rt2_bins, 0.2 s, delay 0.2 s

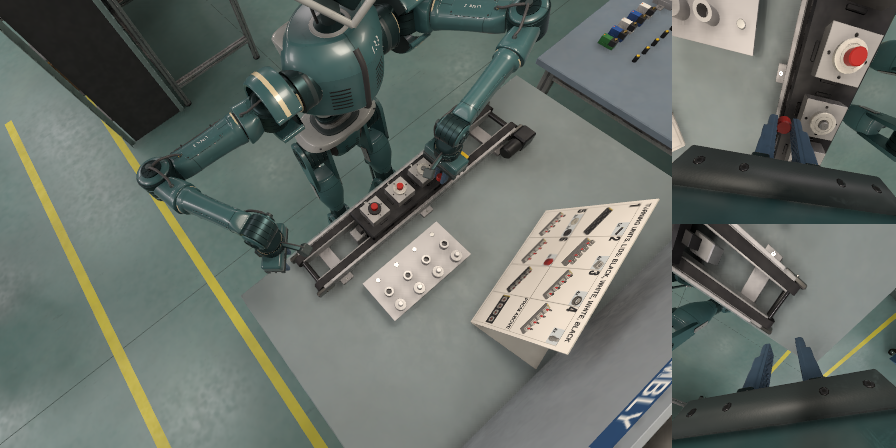R 319 -433 1070, 0 0 -100, 77 -64 0, 32. L 398 52 1027, 1 0 -100, -100 0 -1, 19. Base. Camera 682 -409 1943, -37 15 -92, 62 77 -13

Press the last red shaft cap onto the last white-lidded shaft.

0 128 128 128 128 128 128 181 116 128 130 128 128 128 236 128 128 128
